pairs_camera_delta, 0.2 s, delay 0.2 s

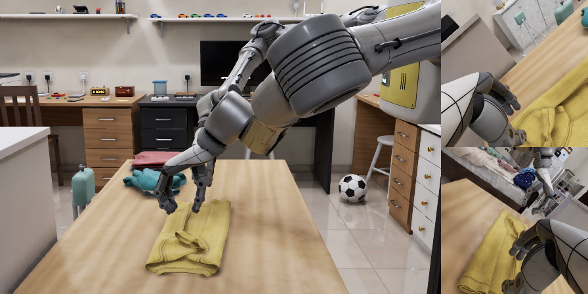R -34 90 1209, -3 100 8, -18 7 -98, 43, tips 14 21 134, 25 80 136, 6 80 135, -11 81 131. L -79 127 942, 0 97 23, 98 4 -17, 34, tips 14 -26 134, 25 -76 135, 7 -76 135, -11 -76 131. Base. Camera 1222, 0 -97 -24

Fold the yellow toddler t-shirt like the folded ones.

R: position x=+15 y=+0 z=+9 rotation rx=+1.1 ry=-2.1 rz=-0.8 grip=-2 thumb thumb_x=+0 thumb_y=+0 thumb_z=+0 index index_x=+0 index_y=-1 index_z=+0 middle middle_x=+0 middle_y=-1 middle_z=+0 ring ring_x=+0 ring_y=-1 ring_z=+0 | L: position x=-8 y=-13 z=+52 rotation rx=+0.1 ry=+14.4 rz=+3.6 grip=+2 thumb thumb_x=+0 thumb_y=+0 thumb_z=+0 index index_x=+0 index_y=-1 index_z=+0 middle middle_x=+0 middle_y=-1 middle_z=+0 ring ring_x=+0 ring_y=+0 ring_z=+0 | base forward=+0 left=+0 turn_left=+0.0
